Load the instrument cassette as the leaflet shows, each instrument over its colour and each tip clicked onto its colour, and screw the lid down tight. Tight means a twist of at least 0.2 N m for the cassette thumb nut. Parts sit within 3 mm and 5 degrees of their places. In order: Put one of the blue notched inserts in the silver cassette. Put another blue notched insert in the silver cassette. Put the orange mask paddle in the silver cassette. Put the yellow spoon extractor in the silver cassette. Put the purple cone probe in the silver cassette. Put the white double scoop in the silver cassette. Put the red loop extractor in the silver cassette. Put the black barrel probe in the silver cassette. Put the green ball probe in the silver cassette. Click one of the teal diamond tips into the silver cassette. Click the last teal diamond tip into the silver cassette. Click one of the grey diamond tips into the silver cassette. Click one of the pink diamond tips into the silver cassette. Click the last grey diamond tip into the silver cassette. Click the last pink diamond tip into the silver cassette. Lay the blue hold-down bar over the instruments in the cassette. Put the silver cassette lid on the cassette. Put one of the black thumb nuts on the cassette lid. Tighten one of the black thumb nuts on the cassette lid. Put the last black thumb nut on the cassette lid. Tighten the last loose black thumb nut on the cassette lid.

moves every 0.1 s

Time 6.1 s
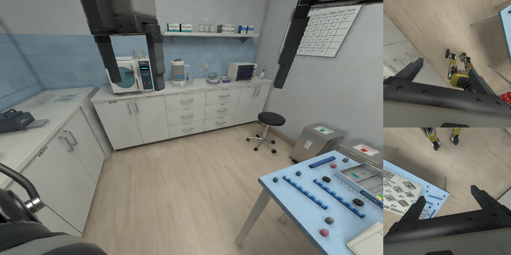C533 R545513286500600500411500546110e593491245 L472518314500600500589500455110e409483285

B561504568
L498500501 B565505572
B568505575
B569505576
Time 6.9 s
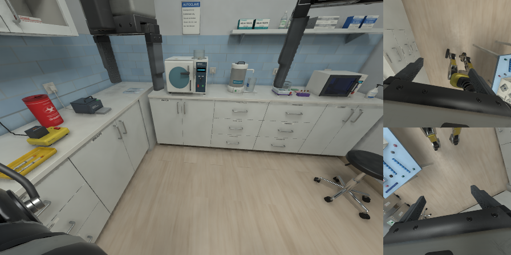C533 R544513286500600500411500546110e593491245 L472518314500600500589500455110e409483284

L500500499 B555503562
B550502555
B543502547
B534502538
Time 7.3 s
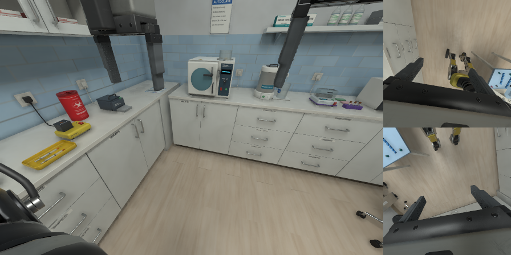C533 R544513286500600500411500546110e593491245 L472518314500600500589500455110e409483284

B525501529
B517500519
R501500498 L501499498 B508500509
B504500499
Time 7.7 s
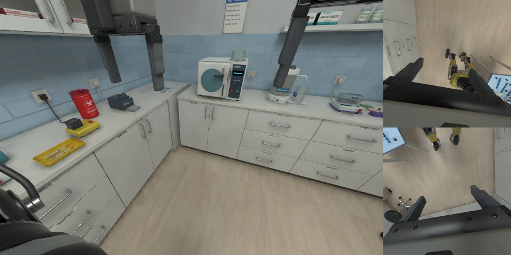C533 R545513286500600500411500546110e593491244 L472518314500600500589500455110e409483284

B508499491
L500500500 B515499484
B523500477
L502501503 B531500470
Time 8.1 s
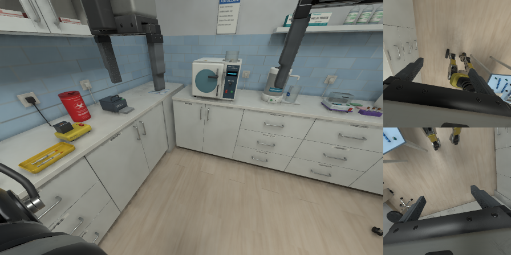C533 R545513286500600500411500546110e594491245 L472518314500600500589500454110e409483285

R500500500 B537499464
B543498458
R502500500 B548498452
B553497447
